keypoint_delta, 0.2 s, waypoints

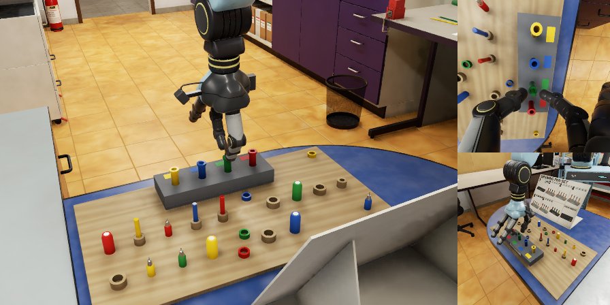R -21 457 841, -1 100 7, -38 -7 92, 22, tips 0 -24 176, 30 125 157, 0 21 178, -30 124 157. Camera 566, -2 49 87, 100 3 0

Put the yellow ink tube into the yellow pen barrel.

R495477495499500503502501495t500500500i500500500m500500500r500500500
